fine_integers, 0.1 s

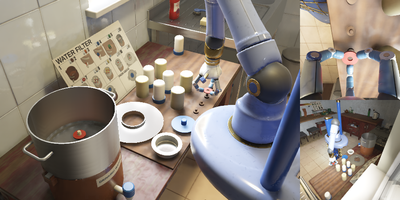R 374 -246 42, 0 0 -100, 96 -29 0, 34, tips 0 -25 133, 22 13 132, -21 12 132. Base. Camera -144 671 805, 54 -57 -62, -73 -68 -1
37357,-24587,4178,25240,18689,-20,3394,0,-2506,13254,2202,1276,13203,-2124,1198,13234,0,0,0

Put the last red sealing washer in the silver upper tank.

37436,-24520,5055,25240,18687,-24,1933,0,-2273,13158,1728,962,12971,-1649,971,13007,0,14,-1
